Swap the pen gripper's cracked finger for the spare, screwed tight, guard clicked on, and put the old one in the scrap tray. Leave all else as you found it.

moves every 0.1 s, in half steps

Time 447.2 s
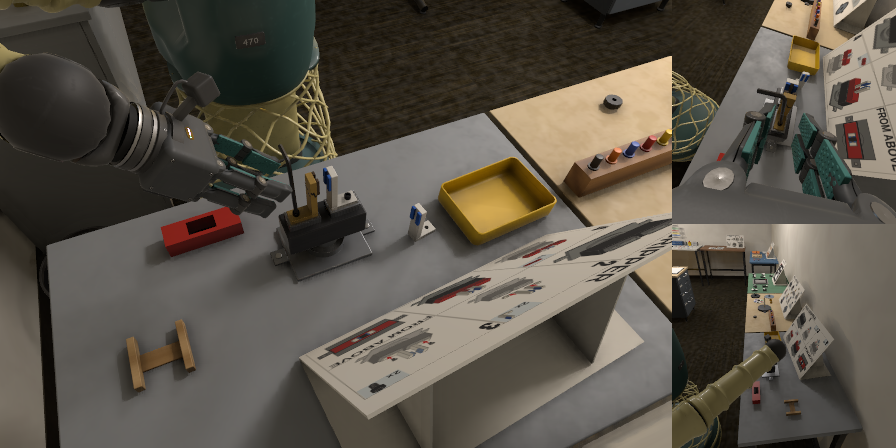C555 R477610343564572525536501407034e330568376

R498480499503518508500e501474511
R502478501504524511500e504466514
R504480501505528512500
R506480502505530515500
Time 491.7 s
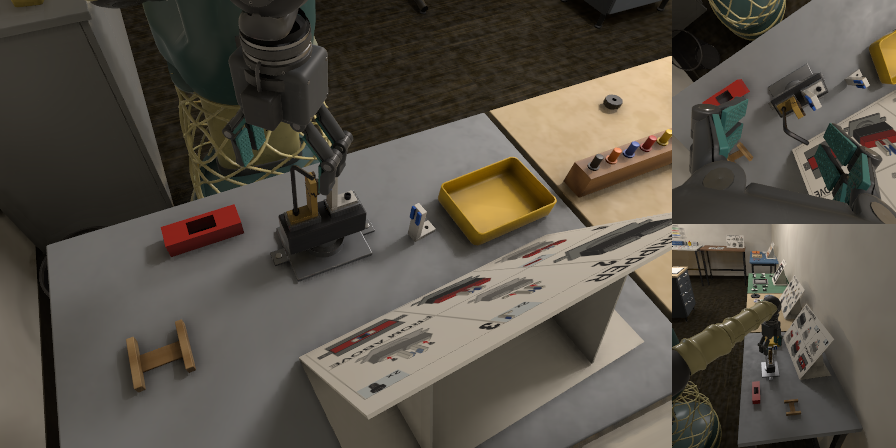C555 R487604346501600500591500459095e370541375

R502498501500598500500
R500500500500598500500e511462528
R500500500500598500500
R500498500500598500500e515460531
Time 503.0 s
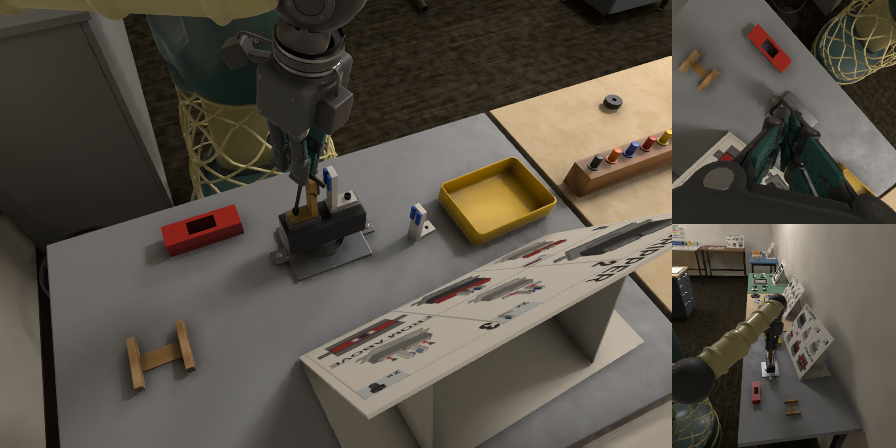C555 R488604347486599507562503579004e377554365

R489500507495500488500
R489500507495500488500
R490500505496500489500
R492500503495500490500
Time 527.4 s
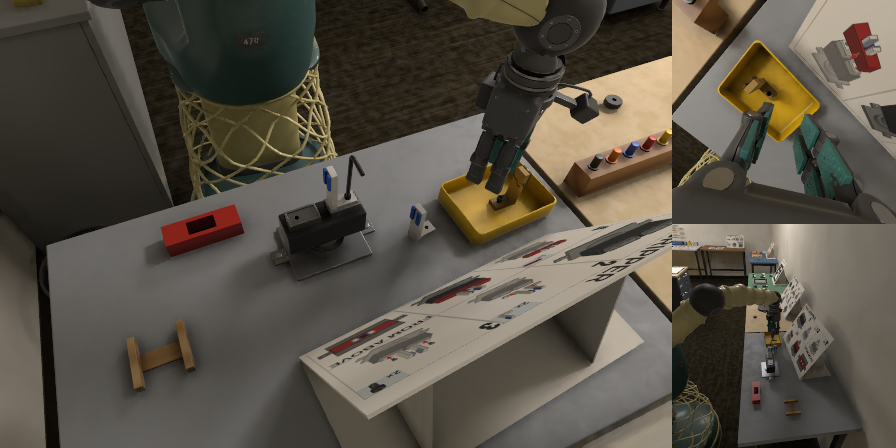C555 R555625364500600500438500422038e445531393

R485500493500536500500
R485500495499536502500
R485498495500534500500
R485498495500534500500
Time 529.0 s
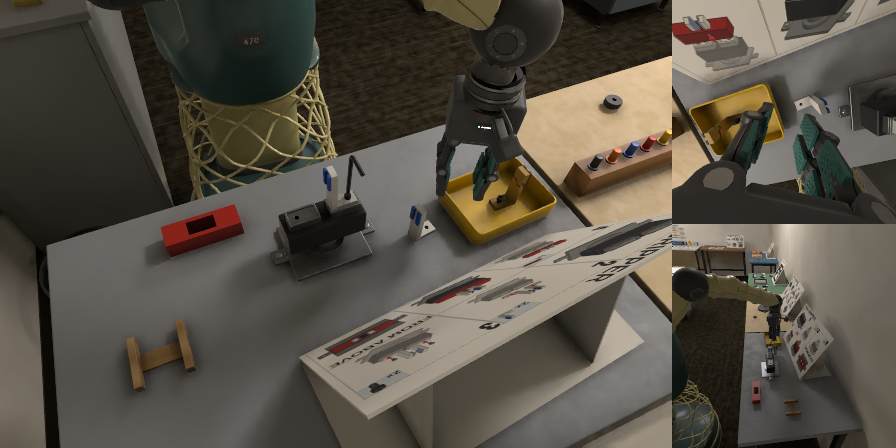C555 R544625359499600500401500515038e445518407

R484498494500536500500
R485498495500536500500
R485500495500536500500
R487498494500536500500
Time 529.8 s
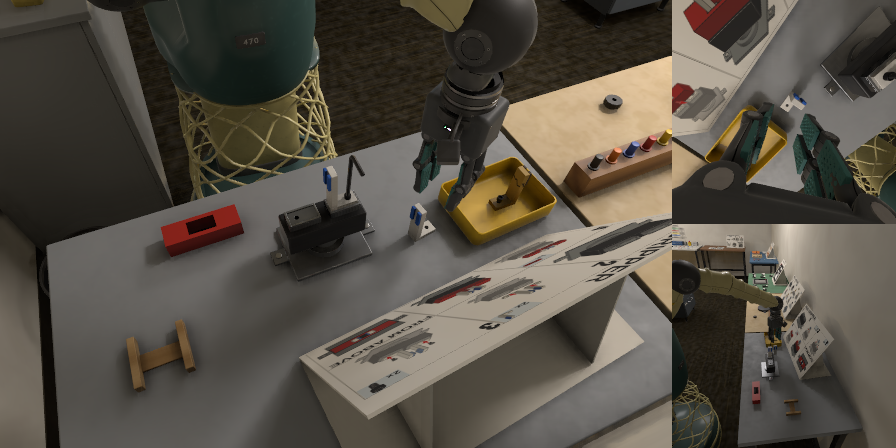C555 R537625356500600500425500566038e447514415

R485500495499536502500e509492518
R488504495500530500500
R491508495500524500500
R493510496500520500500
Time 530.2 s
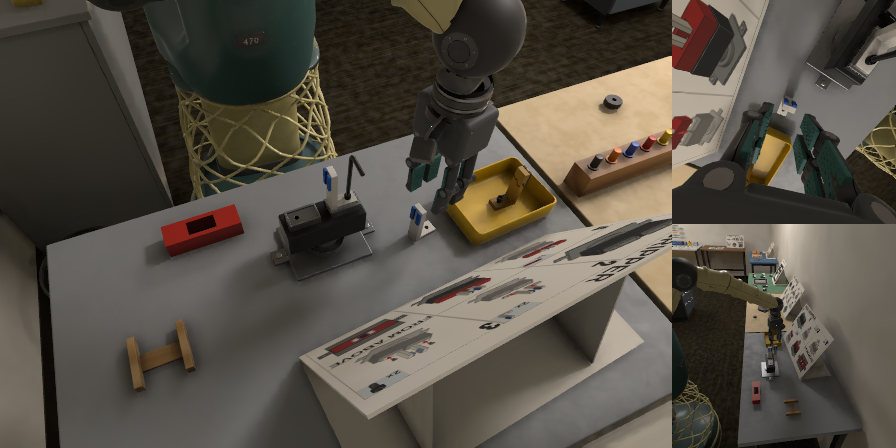C555 R534626355500600500443500582038e448512418

R496512499500514500500
R498512499
R498514499500502500500
R499512502
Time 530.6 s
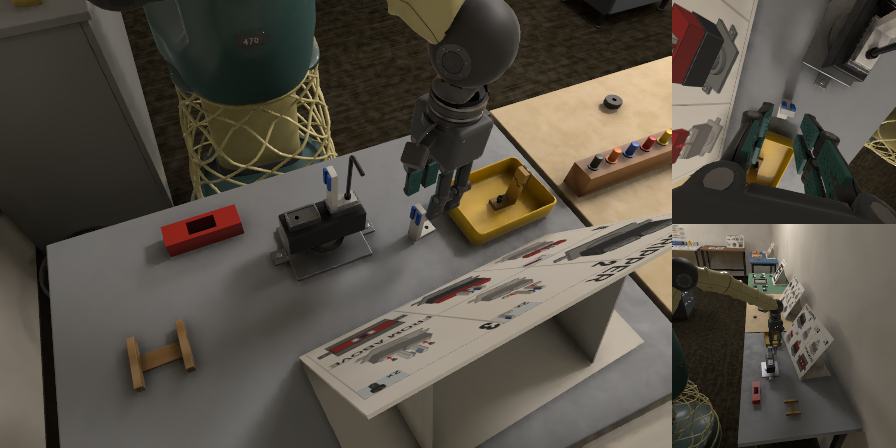C555 R534629355500600500448500586038e450513419

R499508502
hold
R500502500
hold
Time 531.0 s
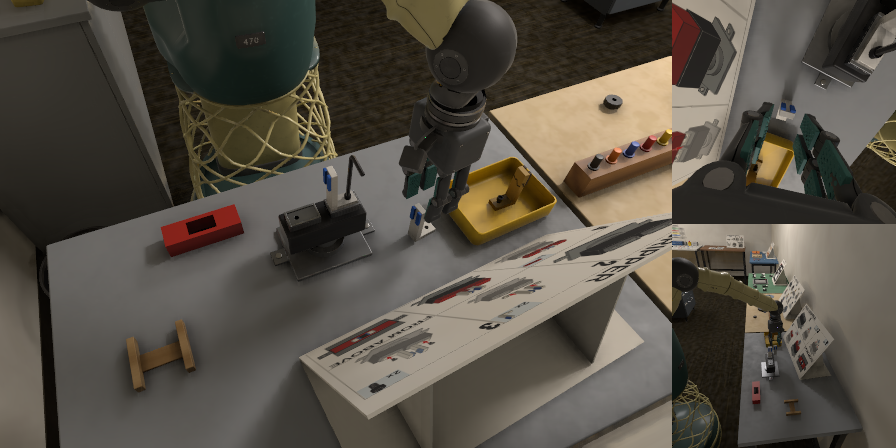C555 R533630355500600500448500586038e450513418

hold
R500504500e494502492
R500510500500500500497e492504485
R500516500e496506486
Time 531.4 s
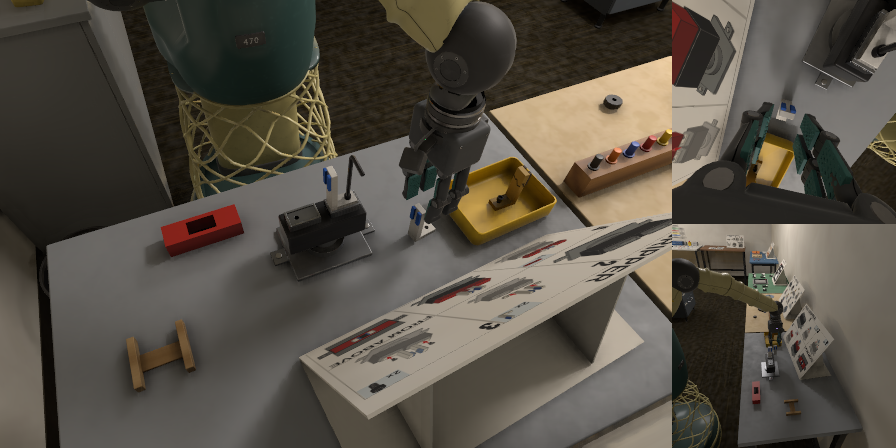C555 R534630355500600500448500586038e449514417

R502520501500500500495e502508491
R503522503500498500500
R502520501
R500516500
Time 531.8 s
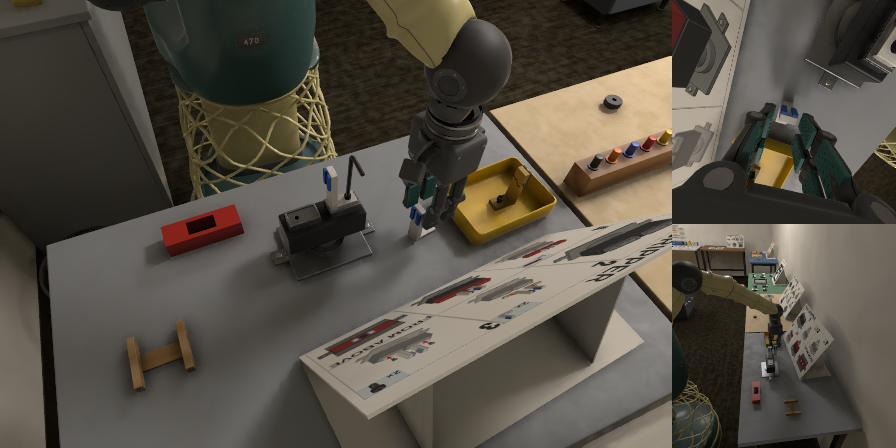C555 R534635355500600500447499585033e450516415

R500510500
R500506500
R500502500498500499497
hold
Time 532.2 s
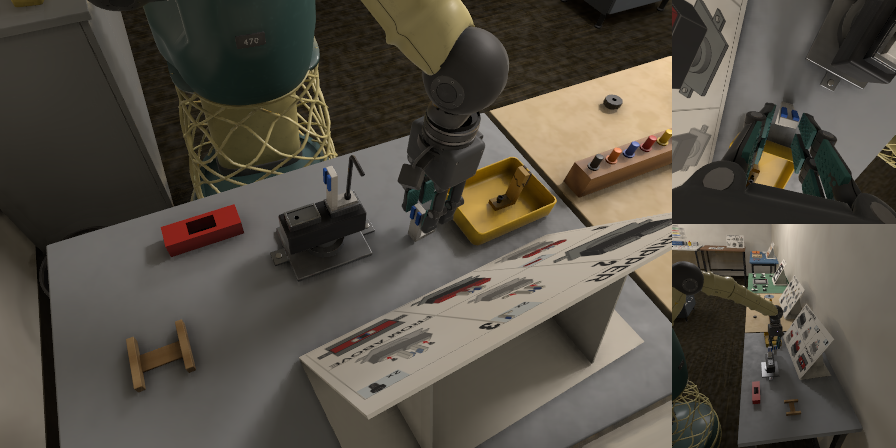C555 R534637355500600500447500585033e451516415

hold
hold
hold
R500500500502500501470
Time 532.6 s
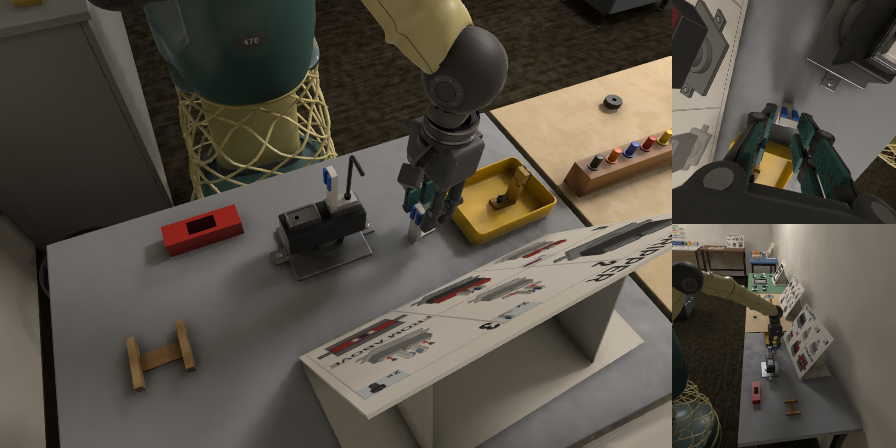C555 R534637355500600500447500585027e451516415

hold
R500500500500500500500
hold
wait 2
R500496500
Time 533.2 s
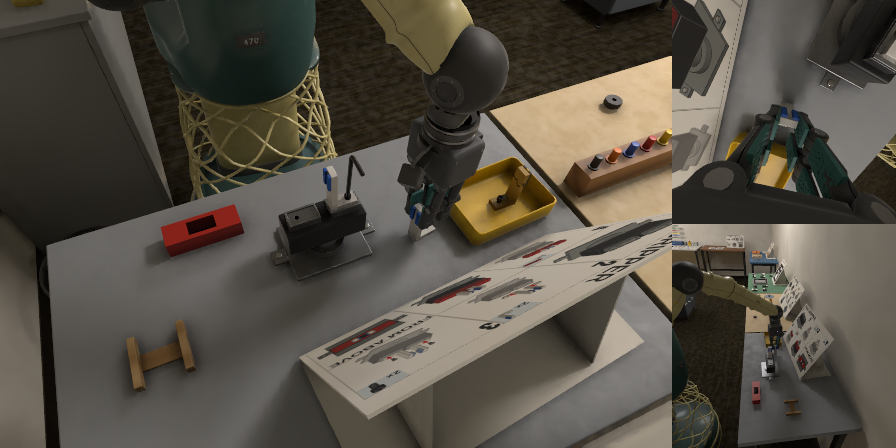C555 R534637355500600500447500585019e451516415

R500490500
R500482500
R500478500
R499474502500496500500
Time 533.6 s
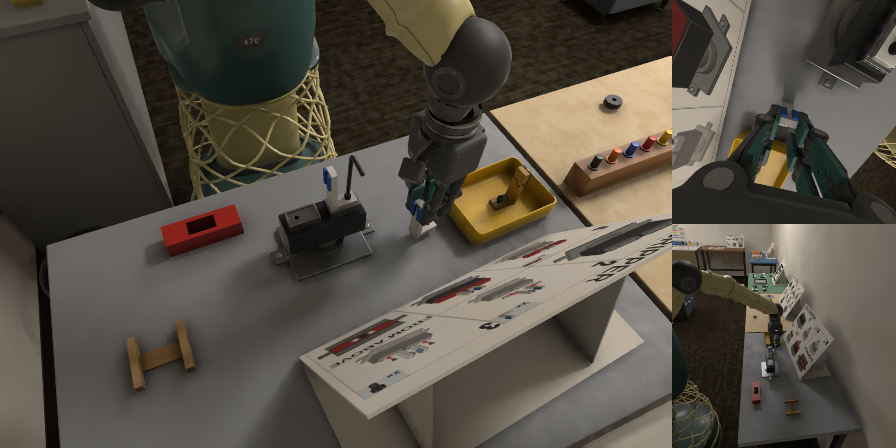C555 R534634355500600500447500585019e450515416

R495470506500490500500
R491472511500484500500
R488476514500478500500
R486478517500474500500e467486493
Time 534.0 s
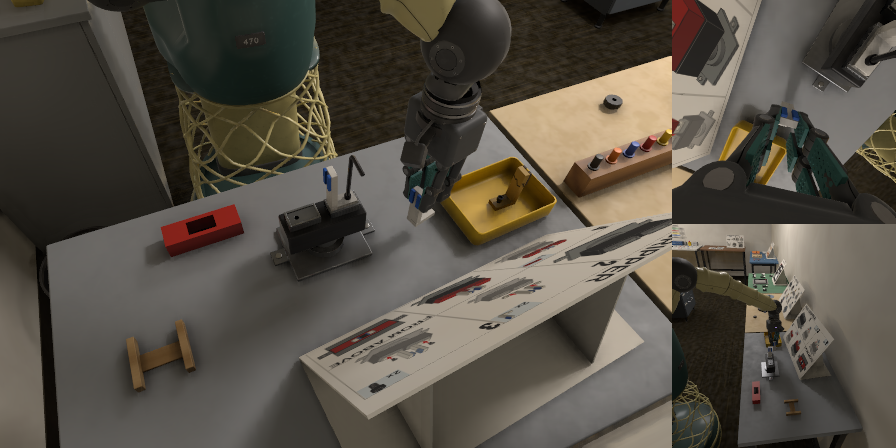C555 R532629357500600500440500580019e445512417

R482478518502470501500
R480480520502466501500
R482480521500466500500
R483482523500466500500
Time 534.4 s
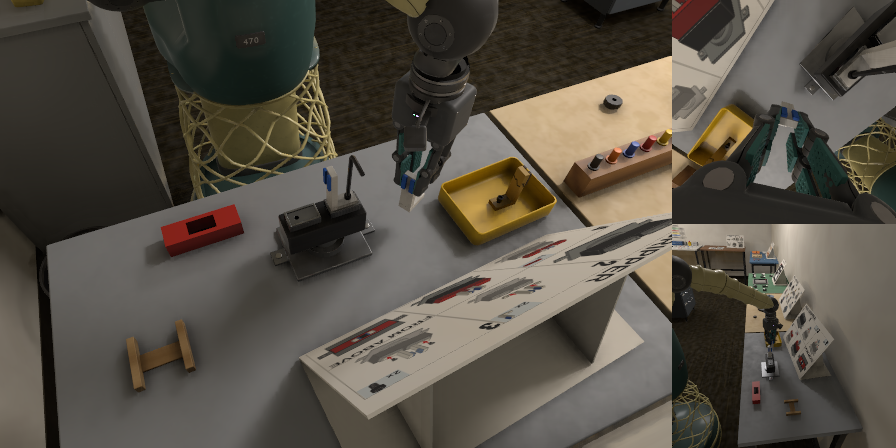C555 R528624361500600500421500561019e437509416

R482480521500466500500
R482480521502466501500
R483480520502468501500e461494490
R483480520500468500500e461494488
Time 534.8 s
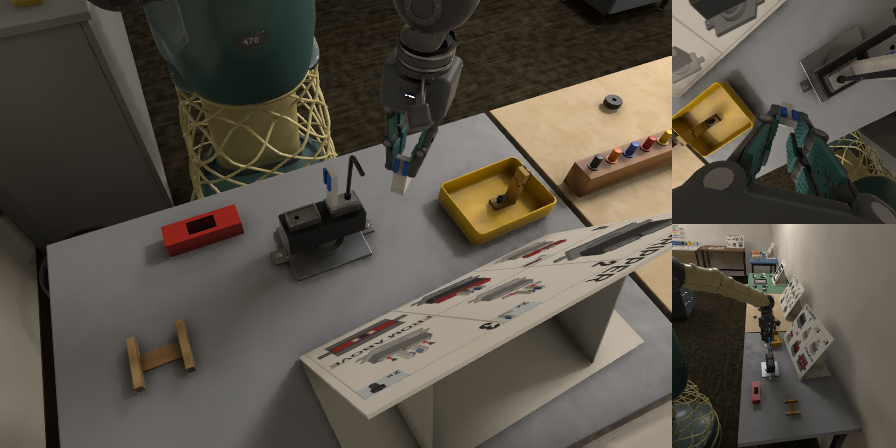C555 R524619366500600500408500540019e429506415

R482480518500466500500
R483480520500466500500
R482482521502468501500
R482480518502468501500
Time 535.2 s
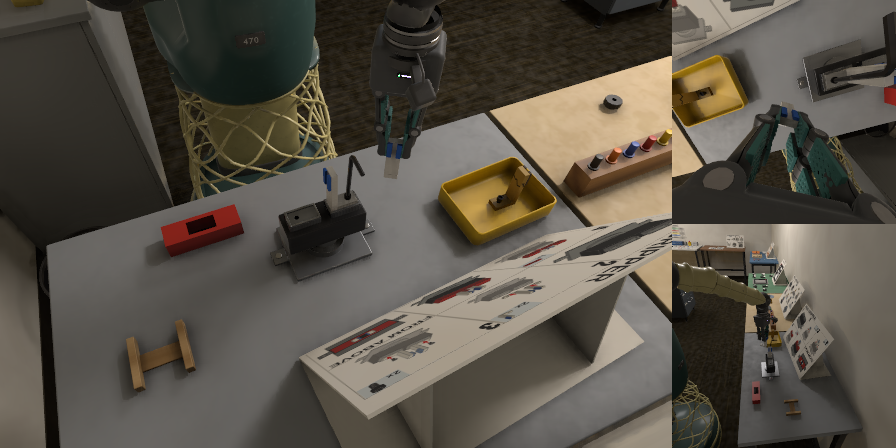C555 R520615370500600500401500515019e421505413

R482480518500466500500
R480484517500466500500e459500486
R478486513502466501500e460504482
R476488506502466501500e462506480
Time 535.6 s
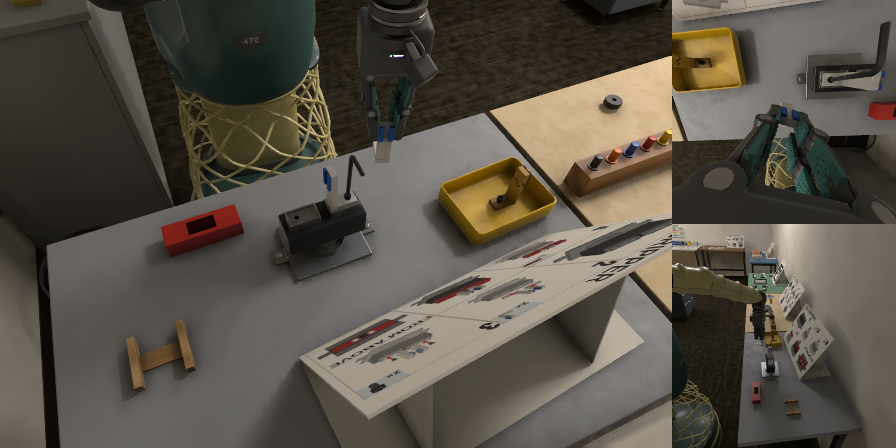C555 R516612373500600499400500493019e413504411

R476492503500466500500e462506480
R476494501500468500500e460508479
R473496498500466500500
R473498495502466501500
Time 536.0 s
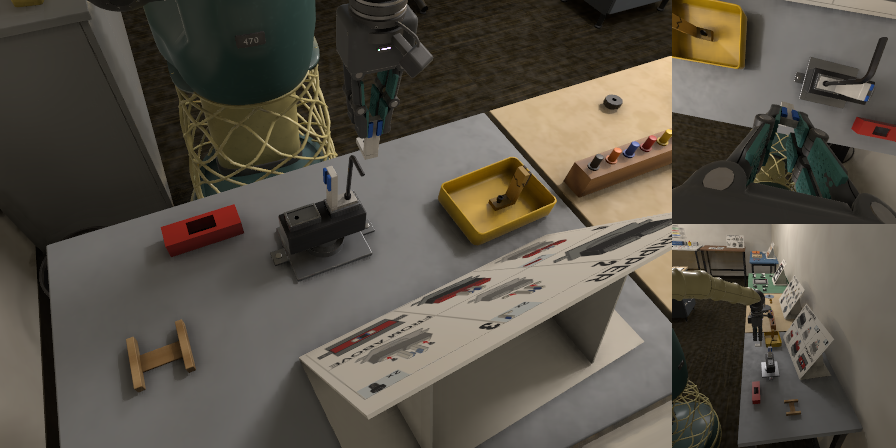C555 R510610374500600500406500465019e404506407

R471498494500466500500
R474498494500466500500
R473498495500466500500
R473498495500466500500e463518476
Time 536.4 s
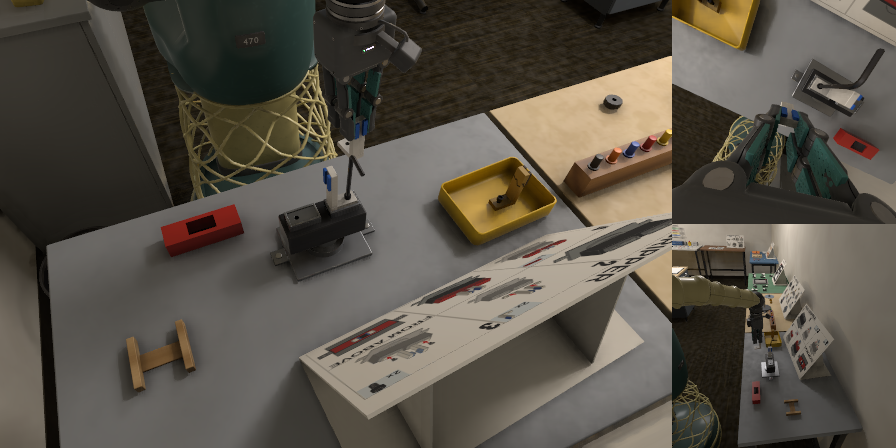C555 R504610372500600500419500442019e396509402

R473496495500466500500e460518476
R471496494500466500500e463518479
R473498495502466501500e464518480
R475498492502466501500e466520479
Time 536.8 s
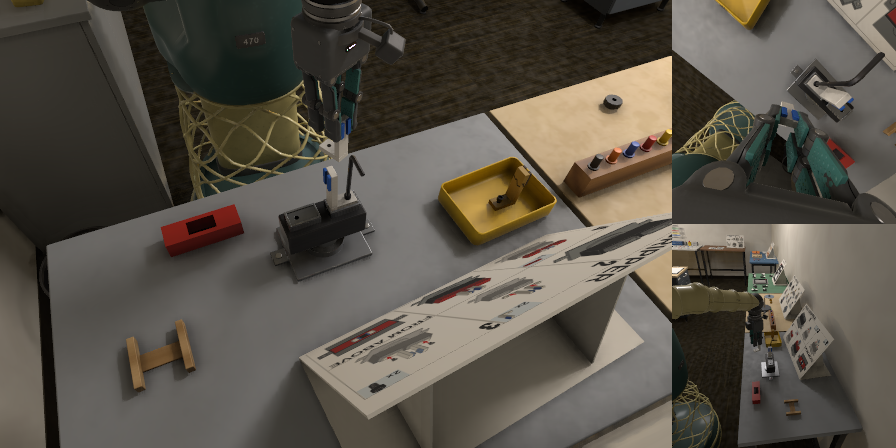C555 R499609371500600500434500425019e388513398

R475498489499466502500e467518480
R475500486500468500500
R475502484500468500500
R477502481500466500500
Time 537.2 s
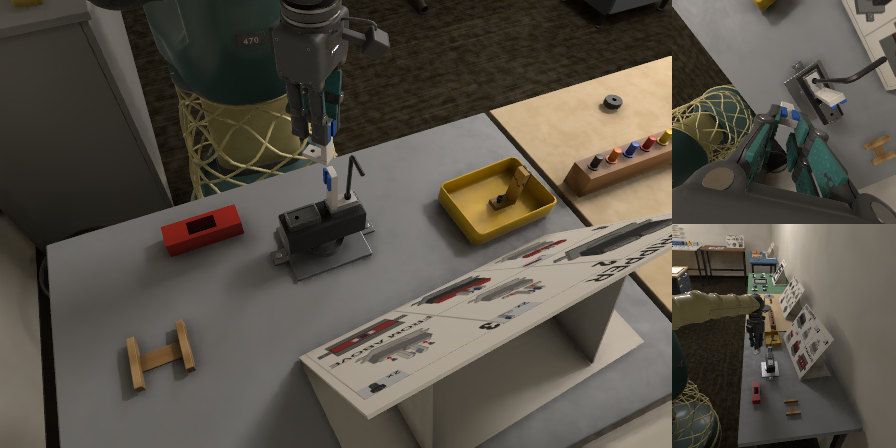C555 R492609368500600500457500410019e380517393

R478500479500466500500
R478500476500468500500
R478500476499468502500e471528478
R480500477499466502500e471528478
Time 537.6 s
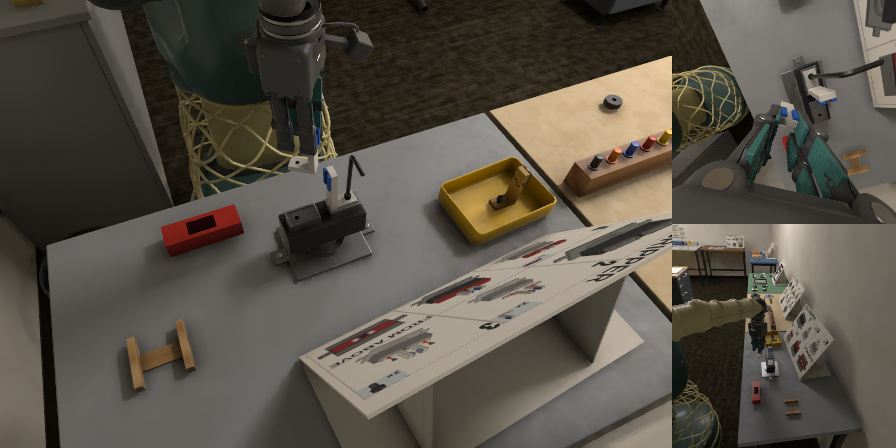C555 R488609364500600500478500402019e374522389

R480502477500466500500
R484502476500468500500
R491500474500470500500
R498502472500470500500
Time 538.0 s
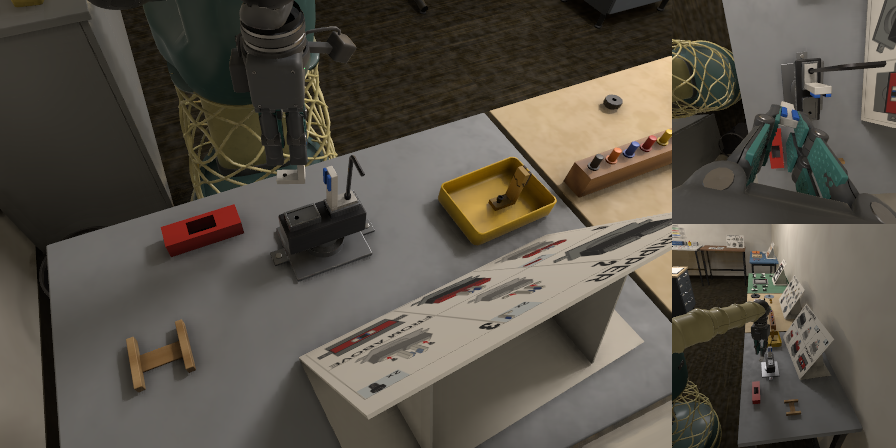C555 R484610359500600500503500400019e370527385

R505504473500470500500
R512504471500472500500
R516504469500472500500e514524478
R515506473499476502500e513524479
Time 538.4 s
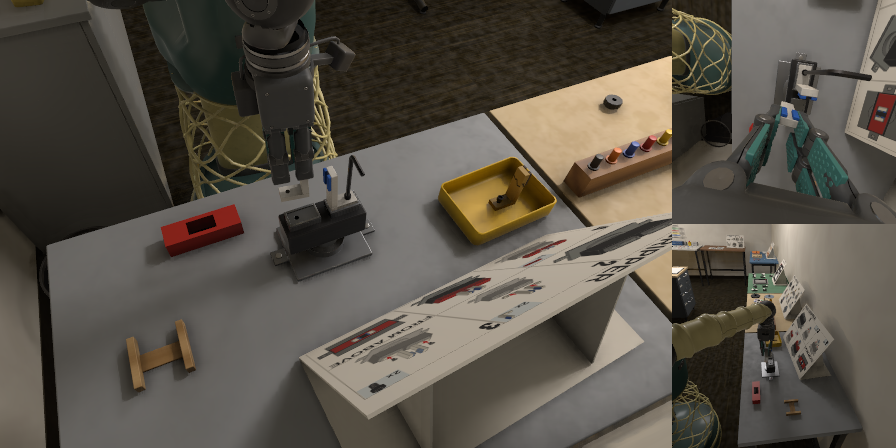C555 R485610352500600500525500403019e371532381

R514508478498480499500e511518483
R511508483498486499500e509512487
R508510488500490500500e506510490
R502512494
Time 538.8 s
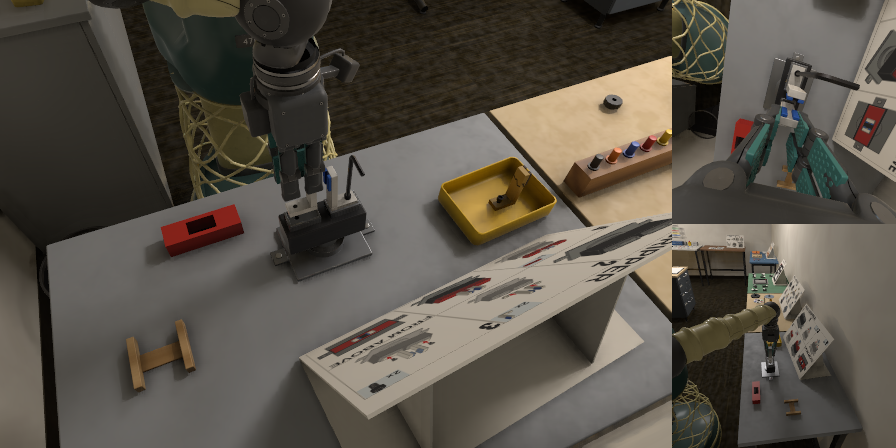C555 R488612347500600500538500408019e374535378

R501510498
R500506503
R500506503
hold
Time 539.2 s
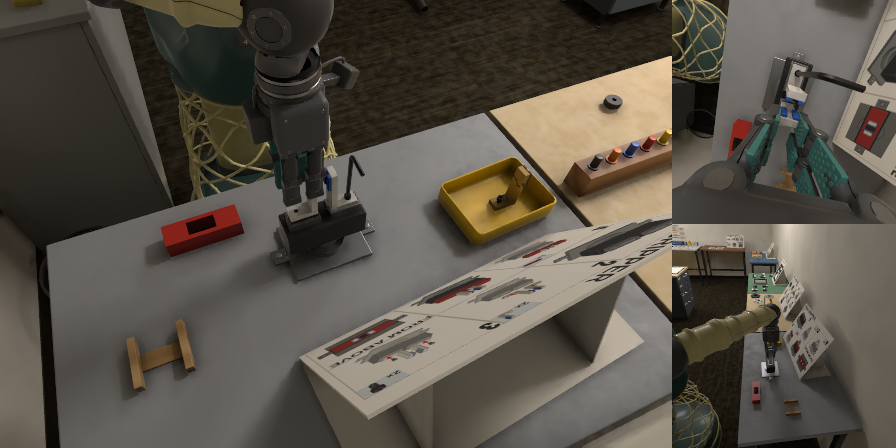C555 R488614347500600500539500408019e374536377

hold
hold
R501500498
hold
hold
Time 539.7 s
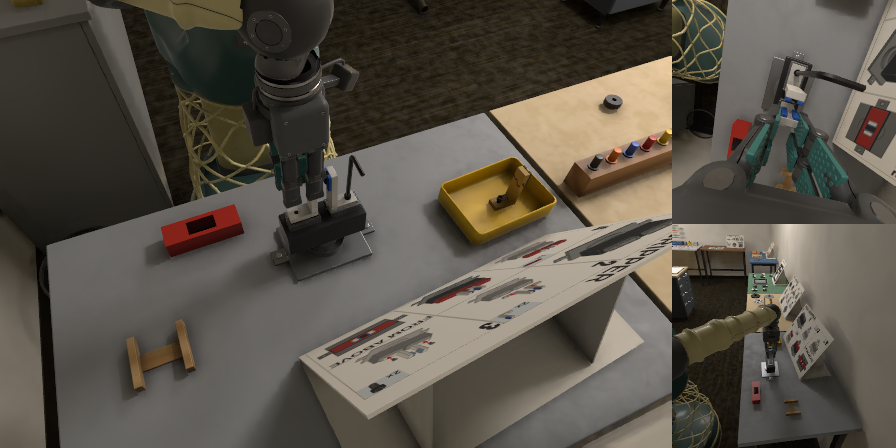C555 R488615347500600500539500408019e374536377

R500502500
hold
R500502500
R500502500
R502504501
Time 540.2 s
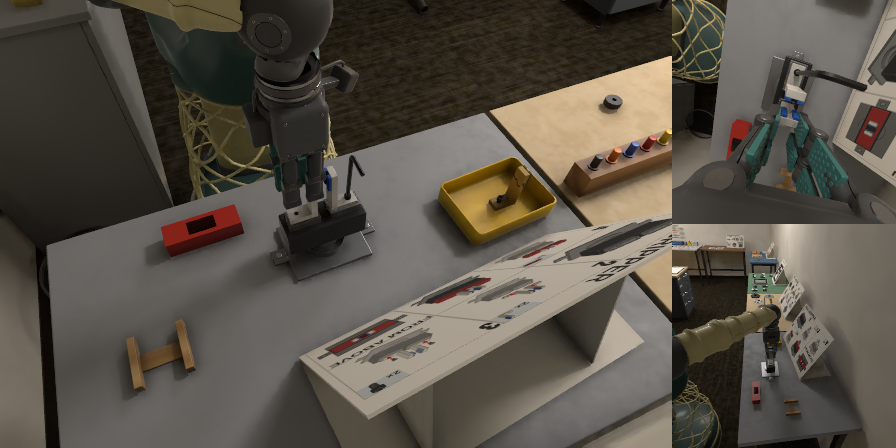C555 R488615347500600500539500408019e374536377

hold
R500506500
R500508500
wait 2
R500506500
R500502500
R500500500
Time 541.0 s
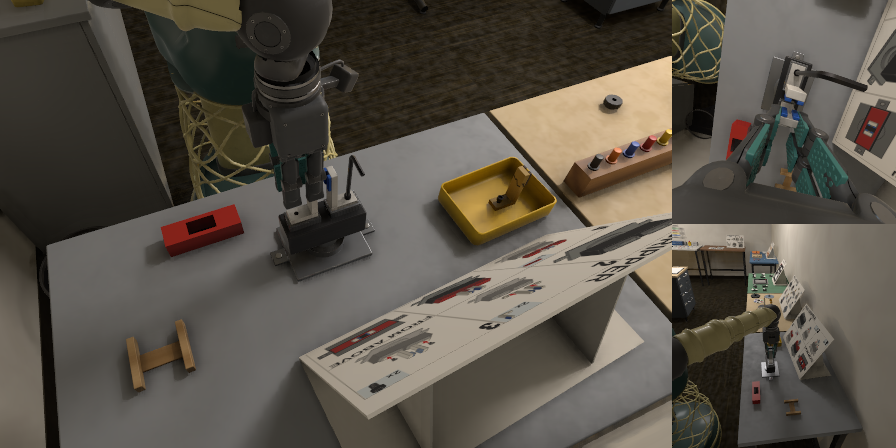C555 R488615347500600500539500408019e374536377

R502498501
hold
hold
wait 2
R499498502
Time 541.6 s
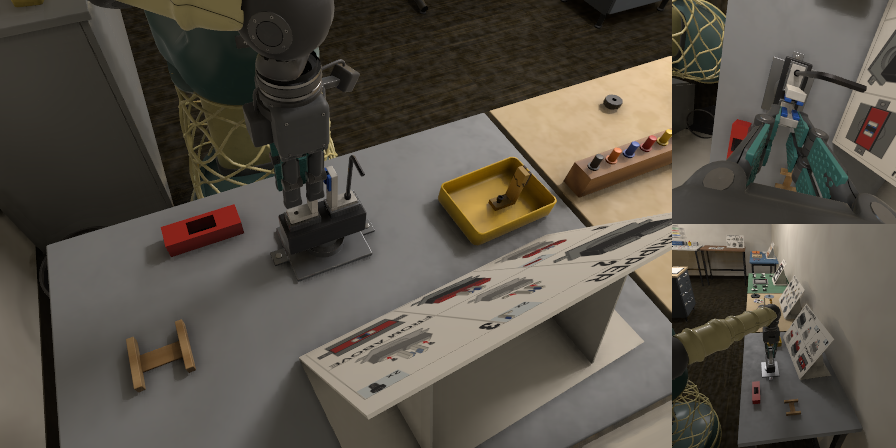C555 R488615347500600500539500408019e374536377

hold
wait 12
R502500501
hold
hold
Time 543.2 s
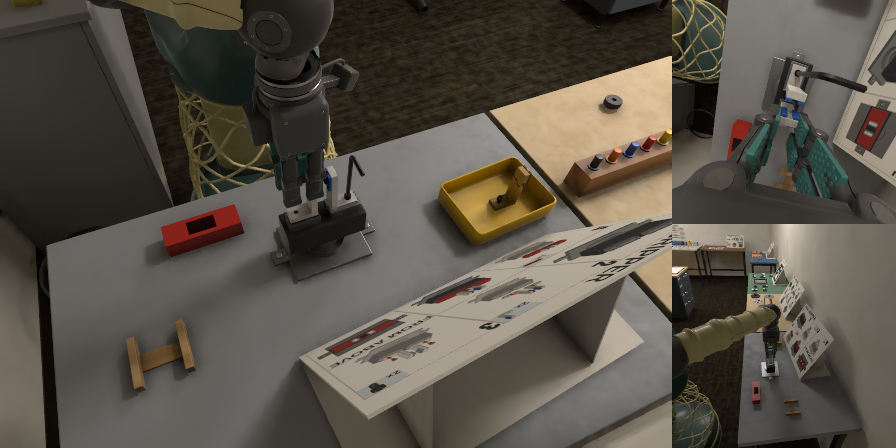C555 R488615347500600500539500408019e374536377

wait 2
R500502500
hold
R500502500
hold
R502502501
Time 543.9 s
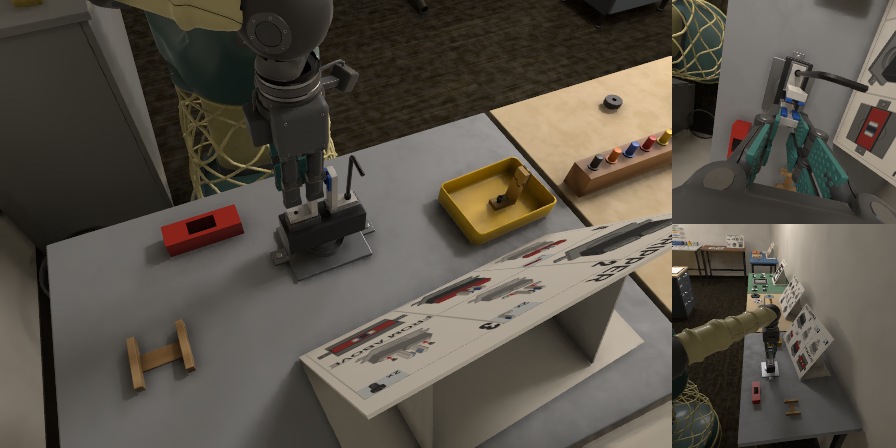C555 R488615347500600500539500408019e374536377

R502504501
R500504500
R500502500
R502502501
hold
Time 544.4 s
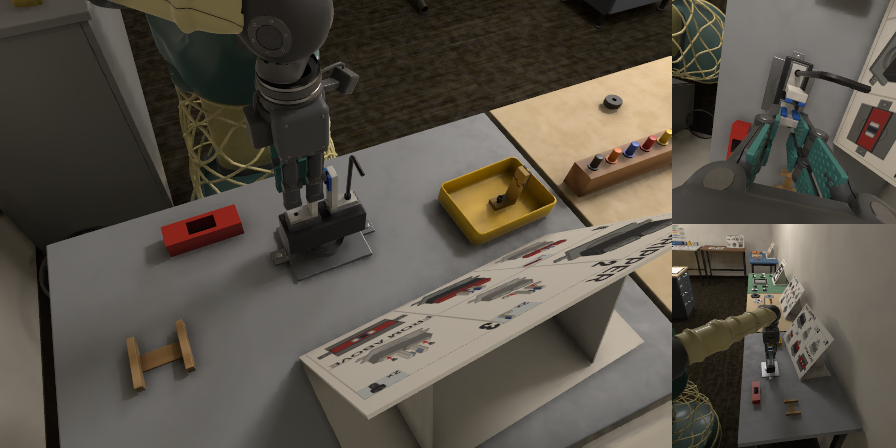C555 R488616347500600500539500408019e374536377

hold
hold
R500504500
hold
hold
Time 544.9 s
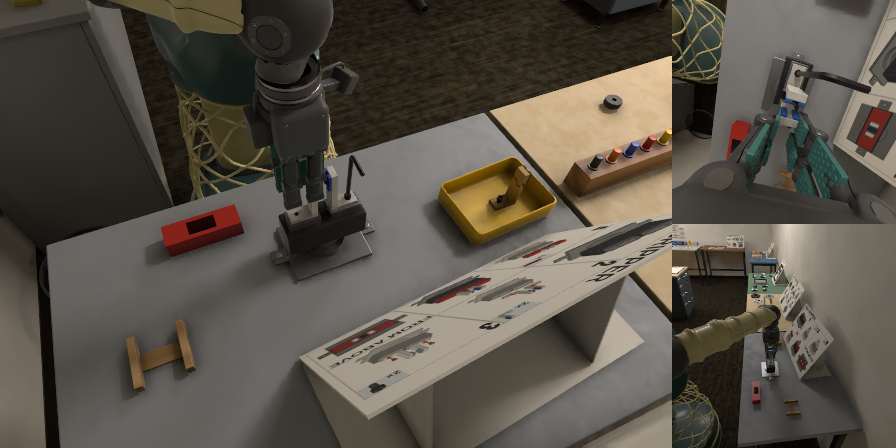C555 R488616347500600500539500408019e374536377

hold
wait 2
R502502501500500500519
hold
hold
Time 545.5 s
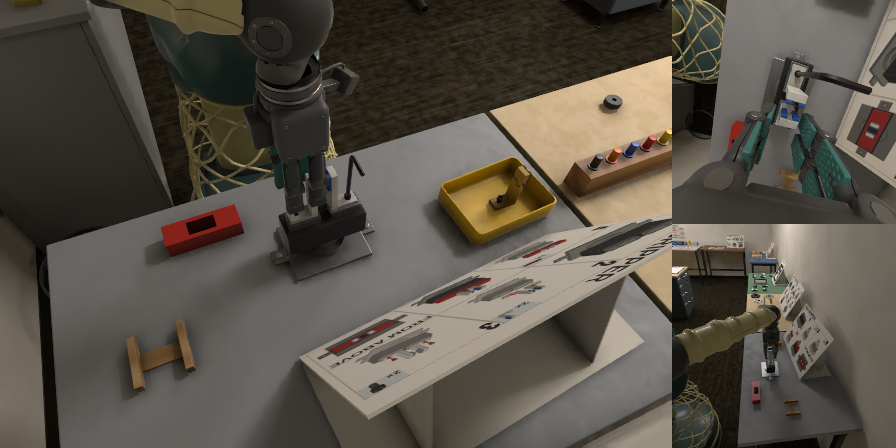C555 R489616347500600500539500408038e374536377

R500500500
R500498500
R500494500
R500490500
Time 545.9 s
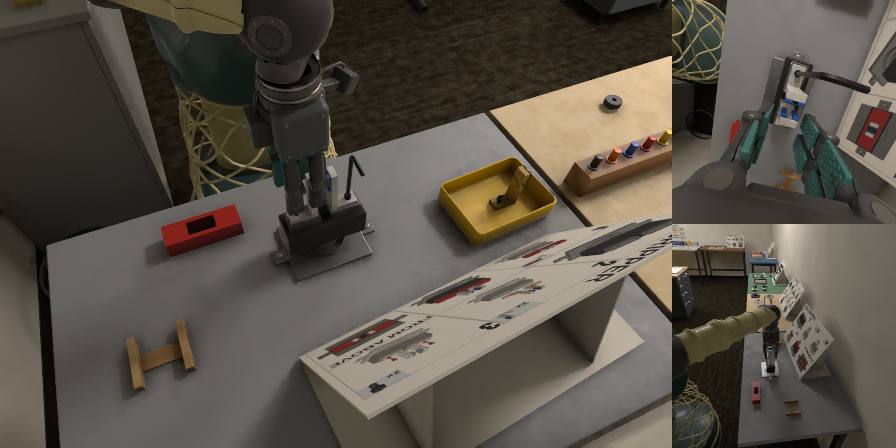C555 R488615347500600500539500408038e374536377

R500482503e497500500
R500476503
R500472500
R500468500
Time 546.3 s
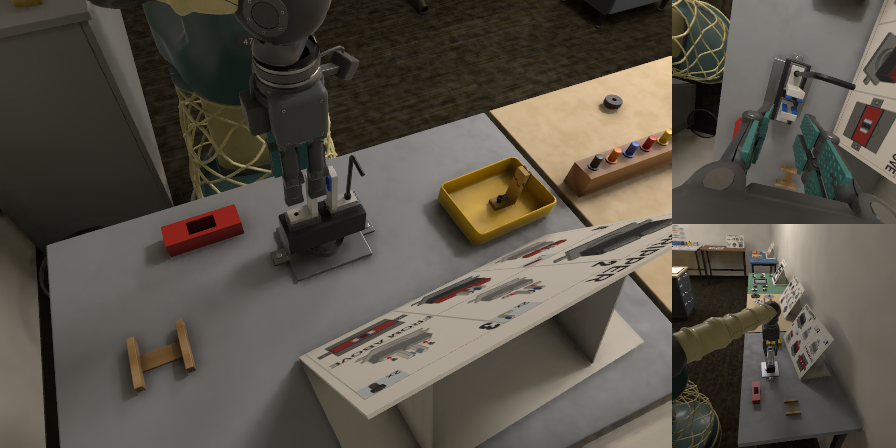C555 R488611347500600500539500408038e374535378

R502466501
R501470498
R501484498
R500496500
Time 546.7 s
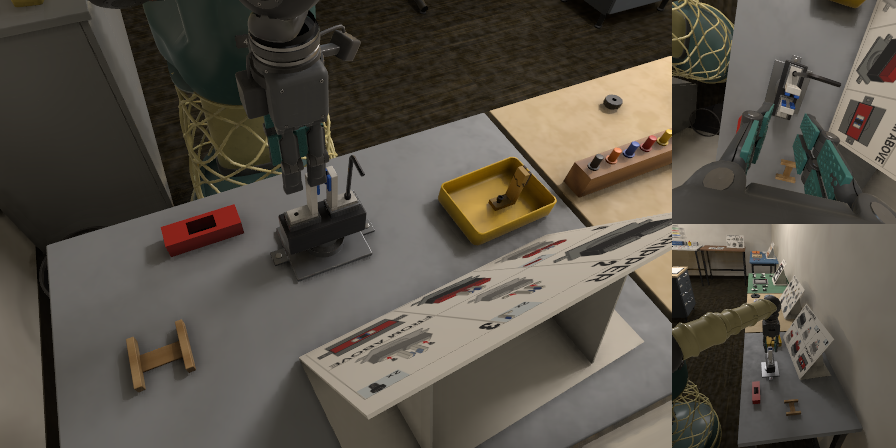C555 R488605347500600500539500408038e374533380

hold
hold
R500492503500504500500
R500484503500510500500
R500474503500516500500
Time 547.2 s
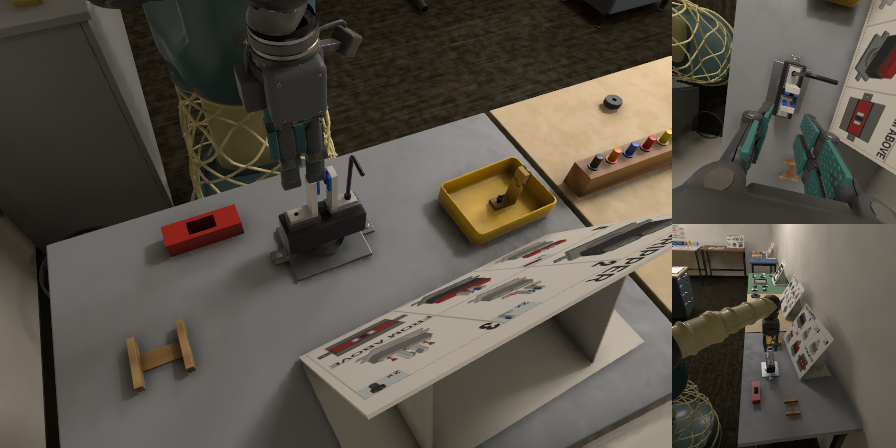C555 R488604347500600500536500407038e374532380

R502468504500520500500e502486513
R508466506500526500500e508482515
R513470509500530500500e517476517
R521474513499534502500e524474518
